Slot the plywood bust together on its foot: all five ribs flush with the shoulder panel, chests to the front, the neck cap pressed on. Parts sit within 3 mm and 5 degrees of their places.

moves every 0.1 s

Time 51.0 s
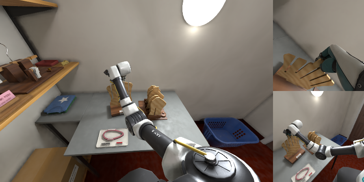C537 R467597410492598517467482593000t516563614i522545623m505538619r489545619l473548608e503598318 E467536

R499500498
R499502498
R499502499
R499502498
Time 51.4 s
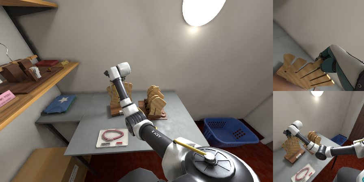C537 R467598411492598517467482593000t516563614i522545623m505538619r489545619l473548608e503599318 E467536

R500502498
R500502498
hold
hold
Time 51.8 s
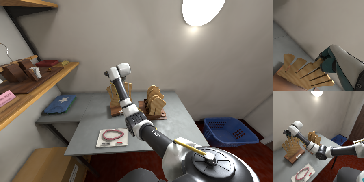C537 R467598411492598517467481593000t516564614i522545623m505538619r489545619l473548608e503599318 E467536

R500502501500500500500t503510493i497487493m500501501r500501500l500501501
R499502503t501496502i498496497m500507503r499505501l499505501
R499502503t500480509i499506502m500515506r499510502l499507501
R499502502t500473511i500511503m499515505r499511502l499509501
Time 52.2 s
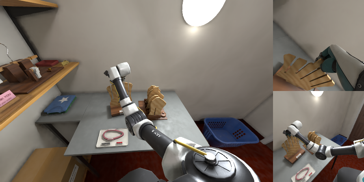C537 R466598412492598517467481593000t514564614i521547623m505538618r488550620l472552609e502598319 E467536

Rt501468512l500506500
Rt502462513r500503501l500504500
Rt502457513l501502500
Rt503451513
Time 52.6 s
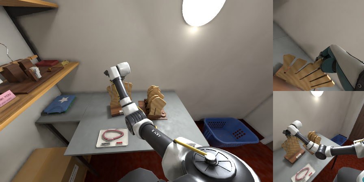C537 R466598412492598517467481593000t514562614i522548623m505539617r488557622l473559609e502597319 E467536

Rt504446512
R500503499t505445512
Rt507445511
Rt508445511
Rt510445511
Rt512443510i501514504m499519508r500503500l500503500
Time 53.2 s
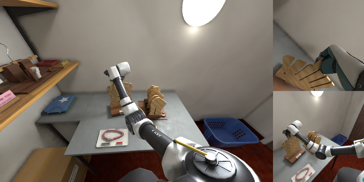C537 R466598413492598517467481592000t514557616i521545621m505539617r488557622l473559610e502597319 E467536

Rt513443510
Rt514443509m499519508r500502500
Rt516444509
Rt517444508
Rt518444508
Rt519444508
Rt520444508
hold
hold
Rt519444508
hold
Rt519443508
hold
hold
hold
hold
hold
hold
hold
hold
hold
hold
hold
hold
hold
hold
hold
Rt519443508
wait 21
Rt520440507i501518506m499517508r500503500l499502500
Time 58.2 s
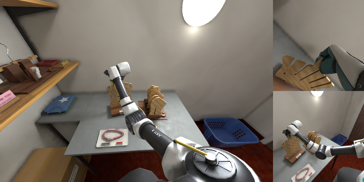C537 R466598413492598517467481592000t514555617i521543620m505541616r488560622l473562610e502597319 E467536

hold
Rr500502500
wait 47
Rt519439506i500520506m499523509r500502500l500503500
hold
Rr500502500
